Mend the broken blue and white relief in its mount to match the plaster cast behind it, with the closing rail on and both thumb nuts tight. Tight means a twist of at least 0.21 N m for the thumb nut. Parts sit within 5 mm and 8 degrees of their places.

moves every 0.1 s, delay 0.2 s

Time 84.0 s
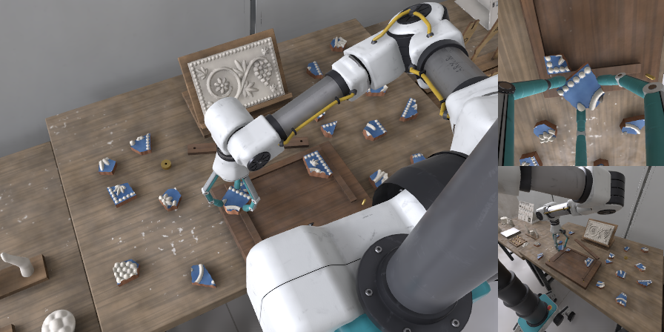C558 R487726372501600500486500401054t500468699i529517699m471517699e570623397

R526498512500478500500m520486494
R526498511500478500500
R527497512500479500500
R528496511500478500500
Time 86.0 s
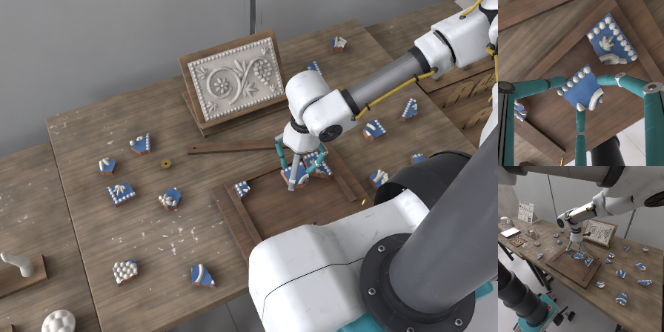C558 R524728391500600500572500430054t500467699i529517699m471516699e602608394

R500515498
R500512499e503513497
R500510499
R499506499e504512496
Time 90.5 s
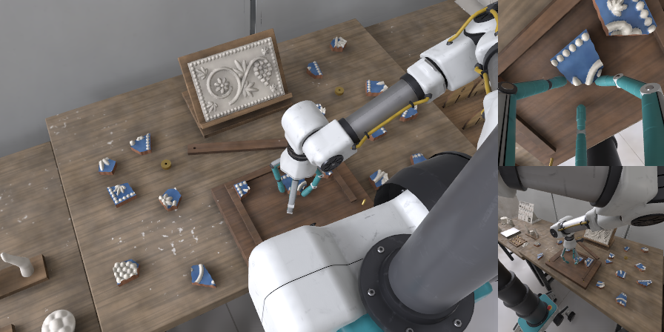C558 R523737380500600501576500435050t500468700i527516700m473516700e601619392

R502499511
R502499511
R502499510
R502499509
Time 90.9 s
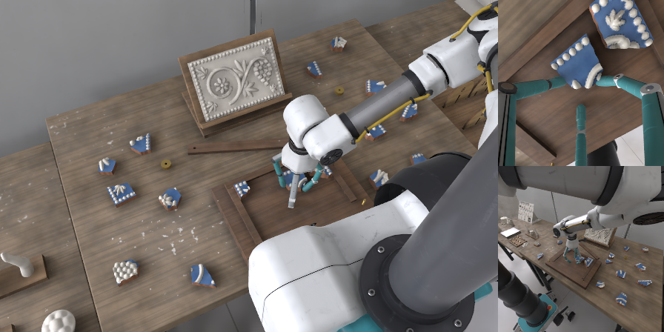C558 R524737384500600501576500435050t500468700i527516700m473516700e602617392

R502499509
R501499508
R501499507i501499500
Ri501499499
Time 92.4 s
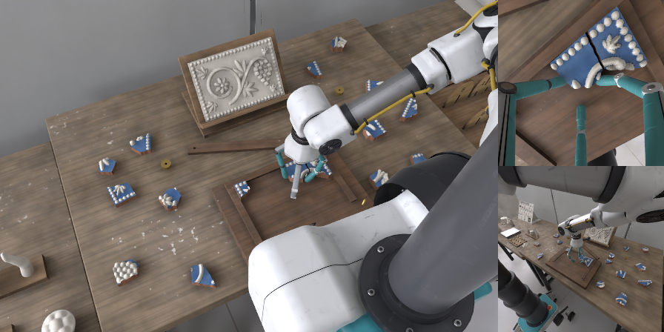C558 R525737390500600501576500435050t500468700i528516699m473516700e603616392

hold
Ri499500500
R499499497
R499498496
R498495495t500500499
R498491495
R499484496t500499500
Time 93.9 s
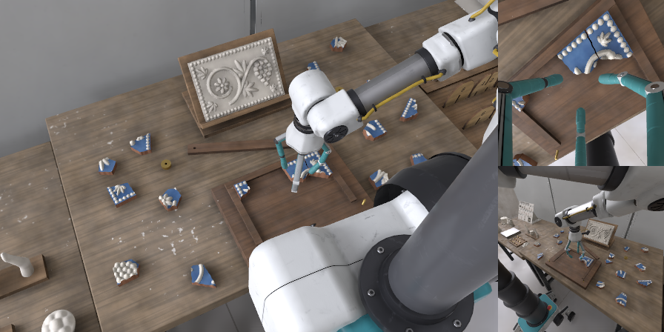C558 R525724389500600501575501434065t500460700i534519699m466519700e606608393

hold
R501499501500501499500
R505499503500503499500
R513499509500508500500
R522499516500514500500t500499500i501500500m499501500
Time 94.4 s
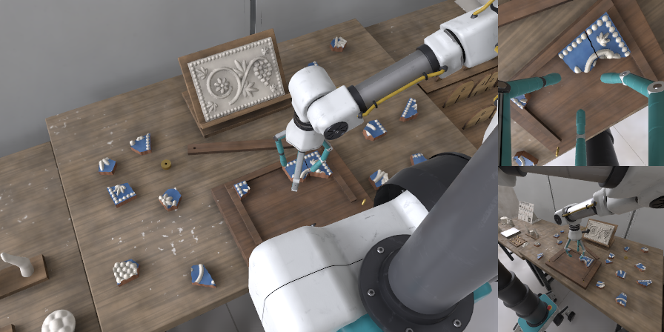C558 R525722389500600501575500434069t500459700i535521699m465520700e606608393

R529500522500519500500
R532500525500521500500
R534501525500522500500
R535501524500522500500i501501500
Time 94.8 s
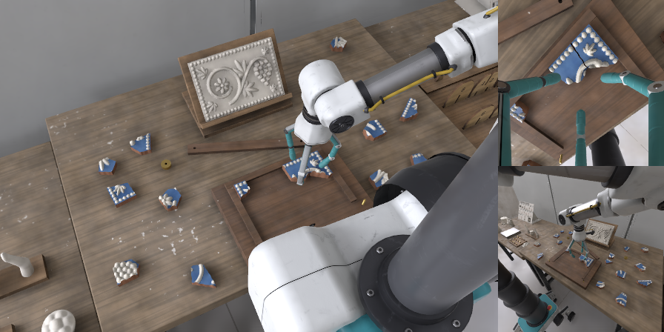C558 R531722394501600500565500424070t500458700i536520699m464521700e612607390

R535501523500523500500e525495485
R535500524500523500500
R534500524500523499500
R534499525500522499500t500499500m499501500
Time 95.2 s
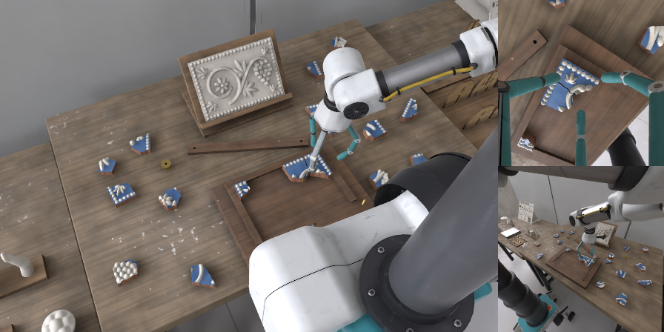C558 R543723403500600500543500410071t500458700i537521699m464521700e622606385

R534500524500522499500
R534500524501522500500
R534500525501523500500
R534499525501523500500t500499500i501501500m499500500e511496490
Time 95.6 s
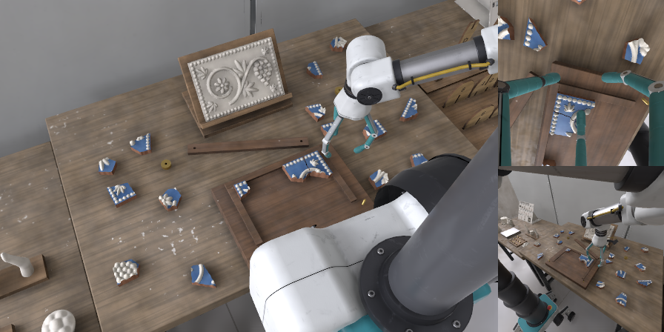C558 R555723412501600499517499401072t500457700i537521699m463521700e628605380

R535500526500523499500
R535500526500523499500
R535501524500522500500
R535500524501522500500i501500500m499501500
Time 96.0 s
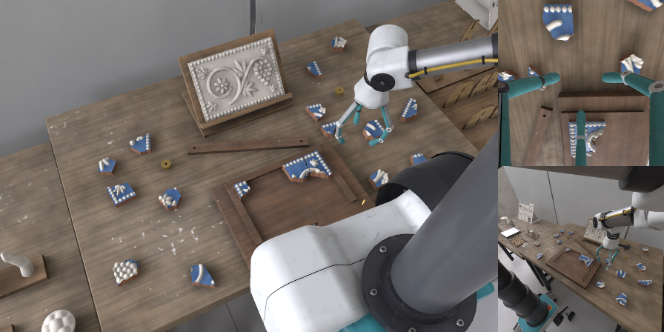C558 R567724421500600500490500401074t500457700i537522699m463521700e633604377

R534499524501522500500
R535498524500523499500
R534498524500523499500
R534498524500523500500t500499500m499500500
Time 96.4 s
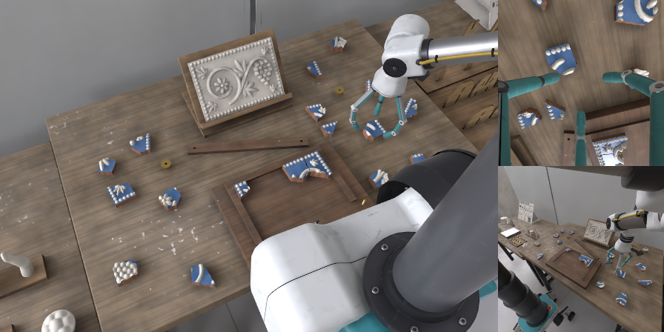C558 R579725430500600499463500407075t500456700i538522699m462522700e635604374

R534499524501522500500
R535499525501522500500e497500504
R534499526501522499500
R534499526500523499500
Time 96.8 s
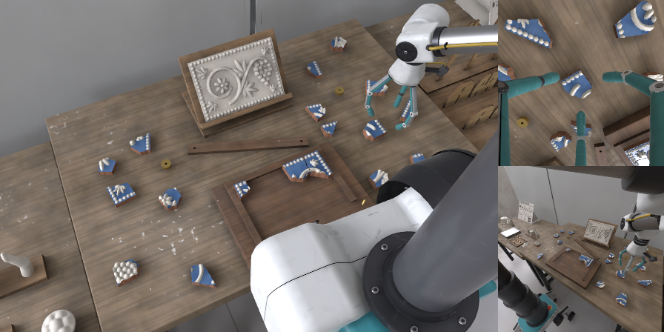C558 R591725439500600499439499421075t500456700i538522699m461522700e636604374

R533503524500523499500
R533508522500522500500
R532513521501521500500
R528514519501519500500
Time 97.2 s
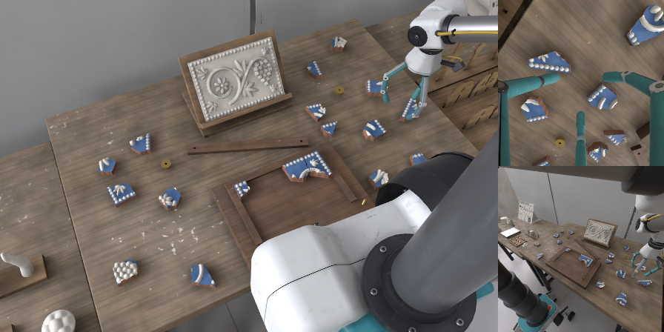C558 R603725449500600499420500440076t500456700i538522699m461522700e634604375

R521512514501514499500
R511506508500508499500
R505502503
R501499499500501500500
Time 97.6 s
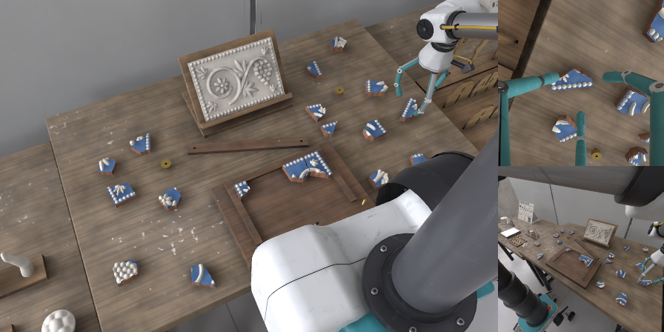C558 R613730456500600499408499460076t500456700i538522699m461522700e630608379

hold
hold
R499498498
hold
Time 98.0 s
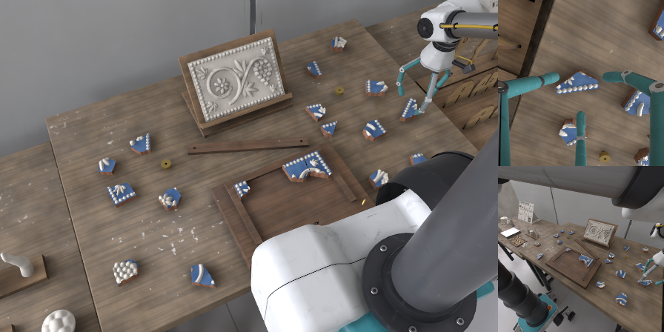C558 R615731457500600499407499462076t500456700i538522699m461522700e629609379

hold
R499497498
hold
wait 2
R499500498m501500500
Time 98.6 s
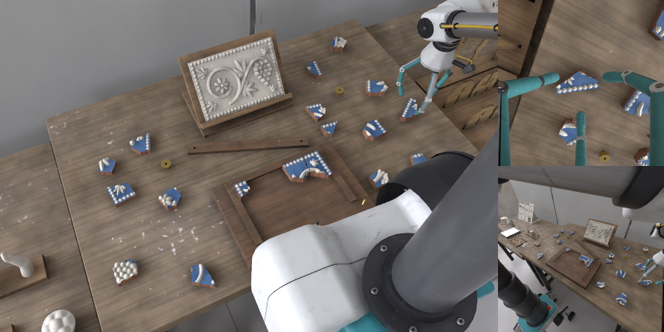C558 R614731457500600499407500462076t500456700i538522699m461522700e629609379

R499502498t500503500i498499500m503499500
R499508499t500505500i496498500m504498500
R500514499i494497499m505497499e488508507
R500518499t500502500i499499500m502499500
R500519500501501500500t500503500i497499500m503498500
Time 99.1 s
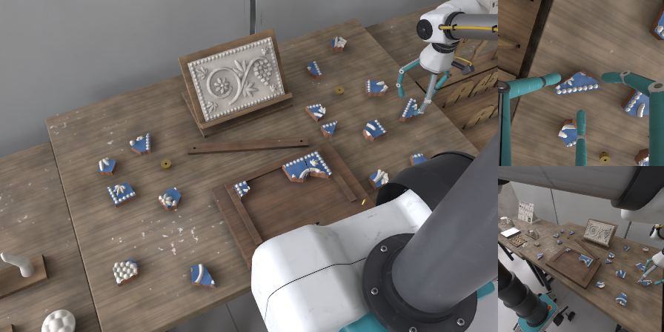C558 R614733457500600499407499462069t500459700i536520699m464521700e628609380

R500519500t500509499i490494499m511494499
R500518499t500503500i496498500m504498500
R500514498t500498500i502501501m498501500
R499508498
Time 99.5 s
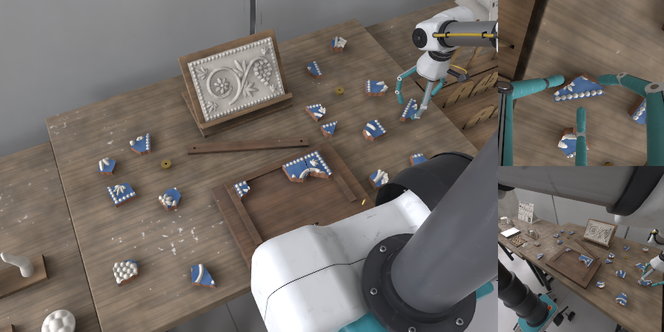C558 R615740458500600499407499463053t500466699i528516698m472516699e624613382

hold
hold
hold
Rt500502500i497498500m502499500
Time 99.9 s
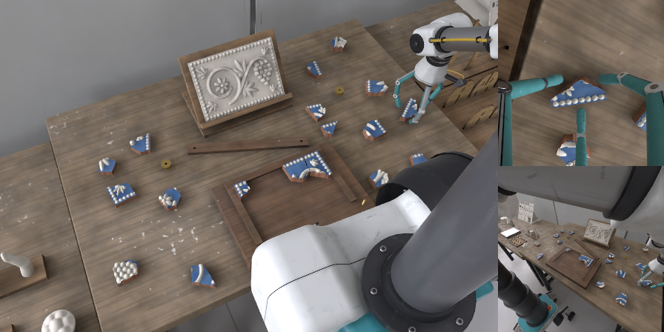C558 R615744458500600499407499463063t500462699i533519700m468519699e622615383

Rt500505500i495497500m504498500
hold
Rt500505500i495497500m504498500
Rt500505500i495497500m504498500
Rt500505500i495497500m504498500
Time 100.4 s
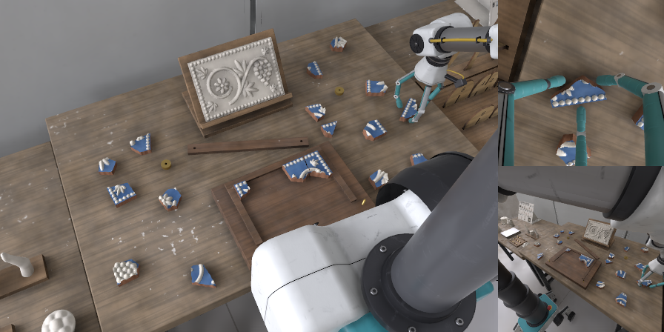C558 R615744458500600499407500463054t500466699i528516700m471517699e622615383

Rt500505500i495497500m504498500
Rt500505500i495497499m504497500
Rt500505500i495497499
Rt500505500i499500500m504498500
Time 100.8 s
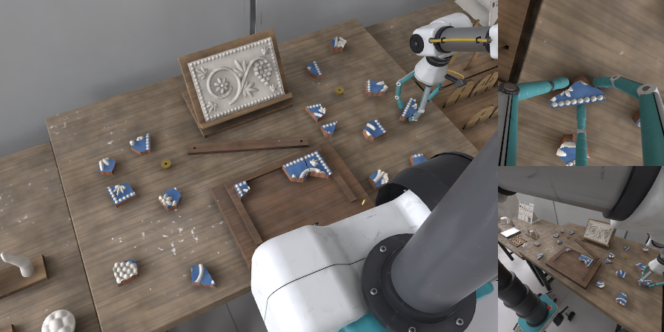C558 R615744458500600499407500463041t500473699i523513700m476515699e622615383

Rt500502499i496498499
Rt500508497i488493496m512493496
Rt500513495i480489493m518489493
Rt500510497i485492495m515491495
Ri486493496
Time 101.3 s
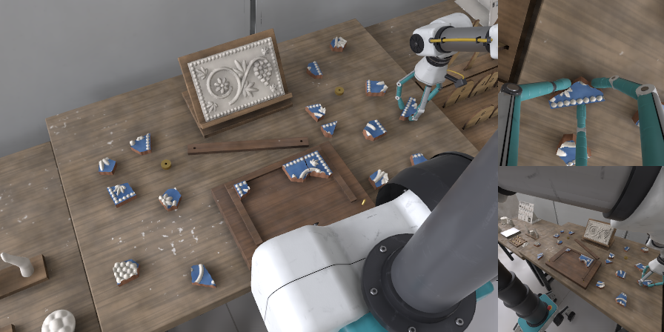C558 R615744458500600499407500463037t500476699i521512699m477514700e622615383

hold
Rm515491495
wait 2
R499493498
R498487497500500499500
R494472493500502499500
R489461488500505500500t500509498i486494496m515490495
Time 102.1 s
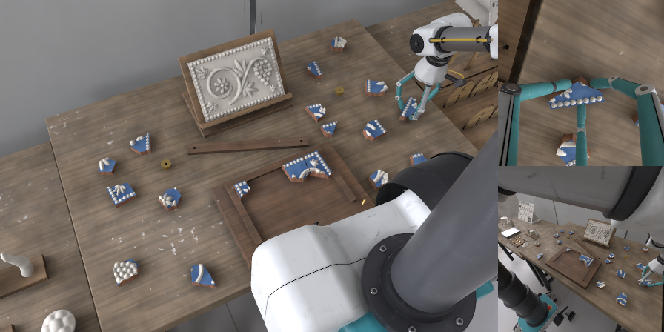C558 R615743458500600499407500463035t500477698i520511699m477514699e622615382

R483457482500510500500t500510498i484494496m516490495e523475486
R479463478500514500500t500512497i482493494m518488494
R476476474500518500500t500514496i481491493m520488493
R475487473500520500500i480491493m522487492
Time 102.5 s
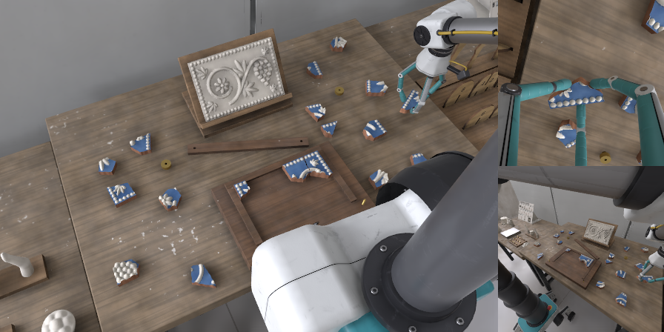C558 R611731454500600500405500470035t500477699i519511699m477513699e629609379

R475495471500522500500t500514496
R474497471500522500500m522488493
R474498471500522500500
R475498471499522501500
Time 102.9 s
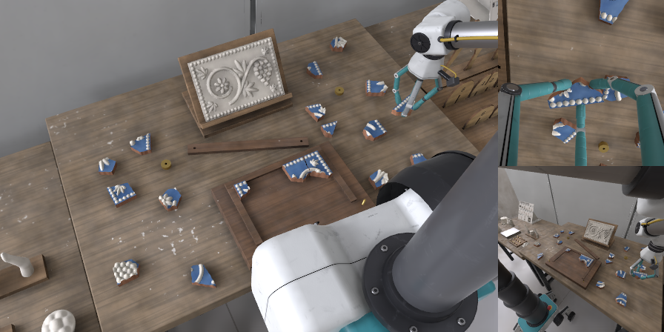C558 R603727445501600500400501494034t500477698i519511699m477513699e635604374

R476497471500522501500
R475497471500522501500e504498496
R474497471500522500500
R473497471499522500500
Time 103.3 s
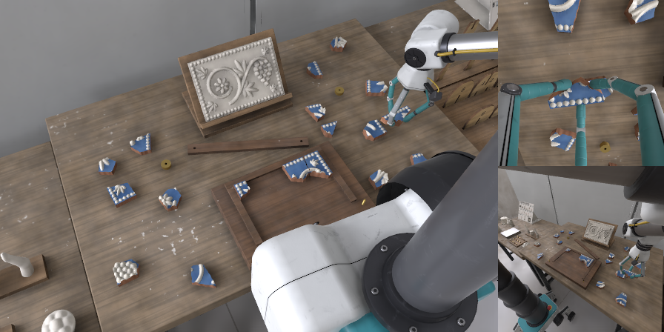C558 R594727436500600500402500520034t500477698i519511699m477513699e638604371

R473497472499522500500
R474497472500522501500
R474497472500523501500
R474497471500523500500
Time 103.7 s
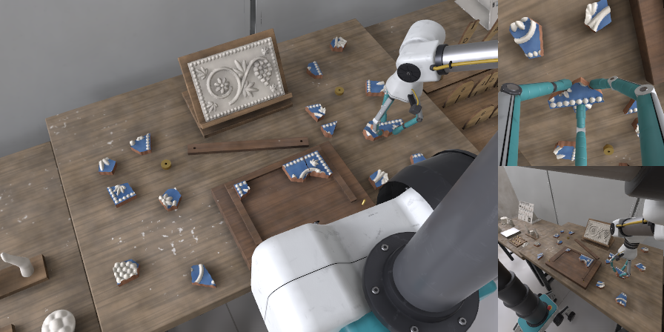C558 R585726426500600499411501545034t500477698i519511699m477513699e639604370

R474497472500522500500
R473497472500522500500
R474497472500522500500
R475497473500522500500e497502503
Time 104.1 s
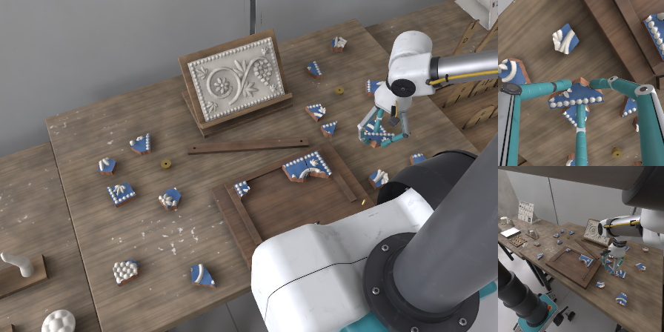C558 R577726417500600499426500567034t500477698i519511699m477513699e640605370

R476498473500522500500
R476499473500522501500
R475498471499522501500
R475497471500522500500
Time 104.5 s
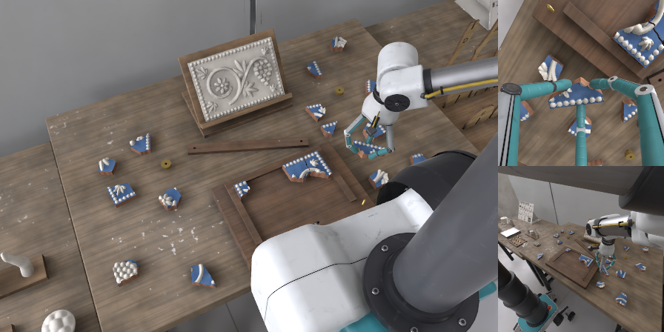C558 R568725408500600500446500584034t500477698i519511699m477513699e639606371

R474497472500522500500
R474498472500523500500i480492494m522487492
R474498472500523500500e491506508
R474498470500522500500
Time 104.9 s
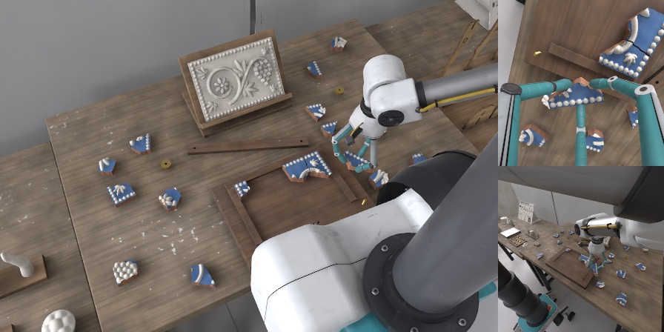C558 R560725399499600500470500595034t500477698i519511699m477513699e637608372

R474500471500522500500
R474503472500522500500
R476506473499522500500
R478508475500520500500
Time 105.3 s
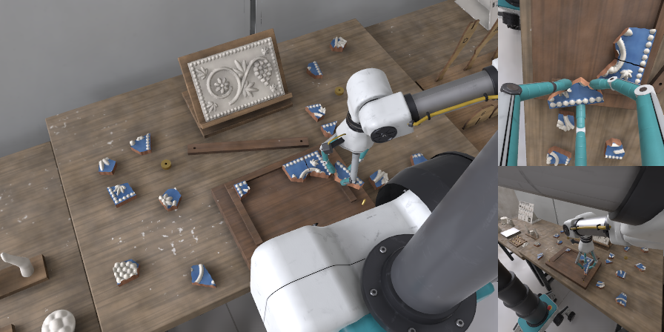C558 R551725389499600500497500600034t500477698i518511699m477513699e633611375

R484507480500515500500
R490504487500510500500t499513497i481492494m523488492
R495501494
hold
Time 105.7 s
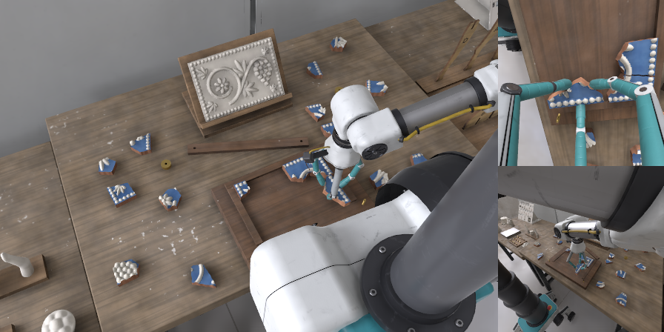C558 R545728381500600500519500598034t500477698i518511699m477513699e628617378

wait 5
R500499499
hold
hold
R499506498501499500500
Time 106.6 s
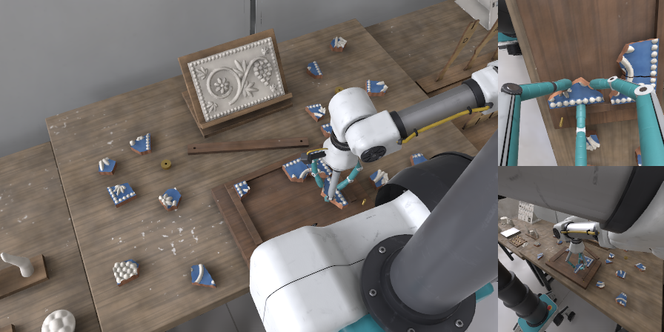C558 R544728381499600499521501598034t500477699i519511699m477513699e627618379

R498513497501498500500
R498517497t499512496i482493494e496505502
R498515499500498500500t499512496
R499511499t499512497m523488491
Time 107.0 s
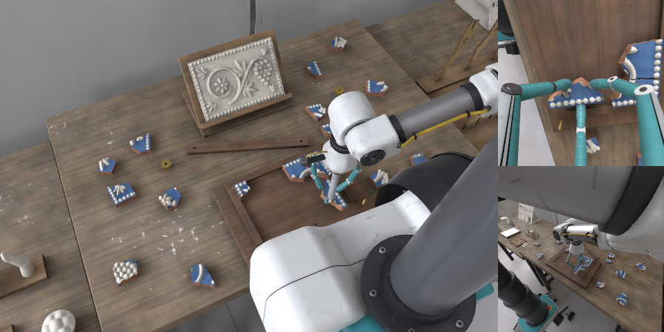C558 R544731380499600500520500598034t500477699i519511699m477513699e627619379

R499508499
R499505499
R499503499
hold
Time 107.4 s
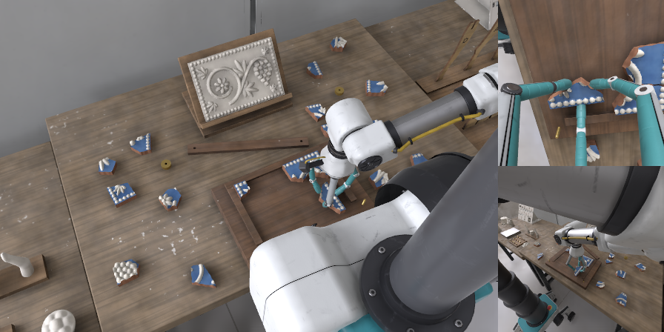C558 R544736380499600500519500598034t500477698i519511699m477514699e625620380

R499500499t499509498i486495496m517491495
Rt500503499i495498499m506497499
Rt500499500i501500500m499500500
Rt500499500i501501500m499501500
R500500499t500498500i502501500m499501500
Rt500498500i502502500m499501500
Rt500495500i505503500m496502500
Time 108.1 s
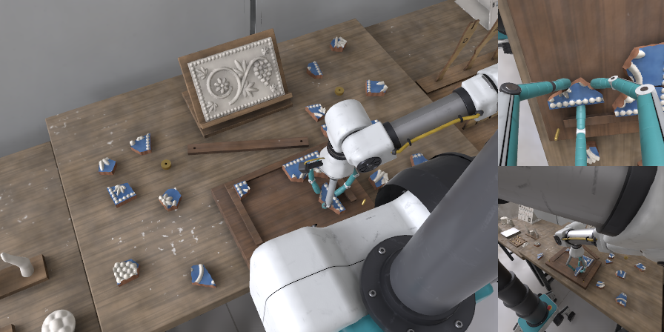C558 R543737381499600500519500598038t500476699i520512699m475515699e624621380

Rt500495500i506503500
Rm499501500
Rm501499500
Rt500499500
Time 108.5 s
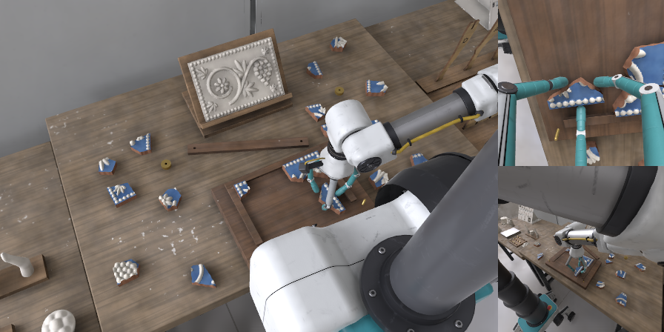C558 R544737381499600500519500598049t500470699i526515699m471517699e624621380

Rt500499501
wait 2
R499495499
R499490499
R499485498
R500482497
R500482497
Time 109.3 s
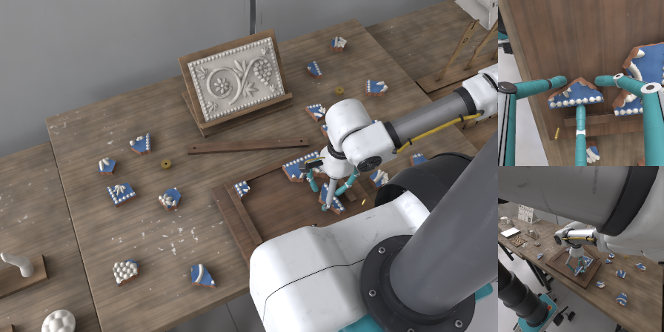C558 R543736381499600500519500598050t500468700i527515699m473516699e625620380

R499485497500501500500t500501500i499500501m501500501
R498490494500507500500t500505499i495497499m505497499
R496495489500513500500t500502500i499499500m501500500
R496498485500518500500t500504499i496498499m504498499
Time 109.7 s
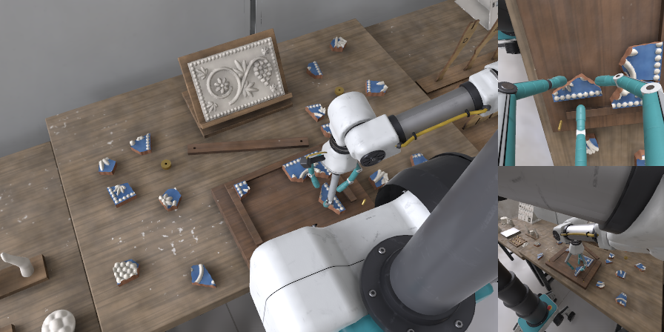C558 R543730380499600500519500598050t500469700i527516699m473516699e626618379

R496499483500519500500t500500501i500500501m500500501
R496499482500519500500t500504499i495497499m505497499
R496499482500519500500t500501501i500500501m500500501e500505498
R495499482500520500500t500504499i496498499m504498499
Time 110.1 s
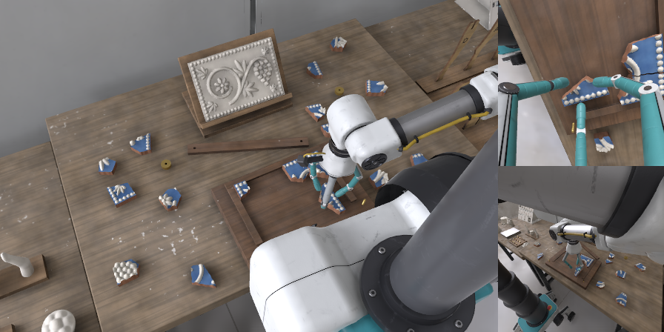C558 R543729376499600500536501593041t500473699i523513699m476514699e627620378

R495500483500519500500t500499501i502501501m499501501
R497505488500513500500t500499500
R498510493
R499514497m499500500
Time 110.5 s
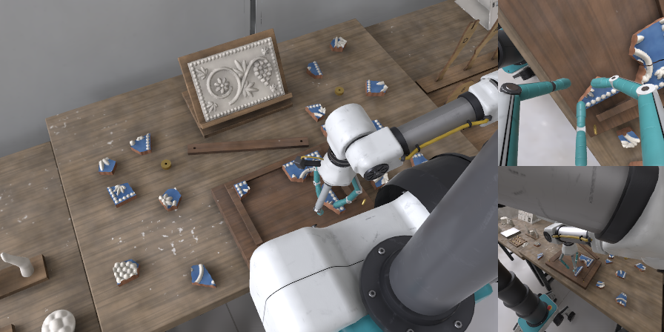C558 R541729371499600500557500582036t500475699i521512699m479512699e626622378

R500515498
R500514499
R500510499
R500506501
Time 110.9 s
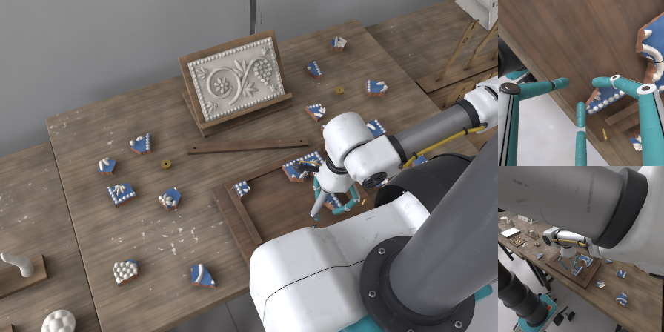C558 R541733369499600500561501579040t500474699i523513700m477513699e625625378

R501503502
R503501504
R504499505
R505498507
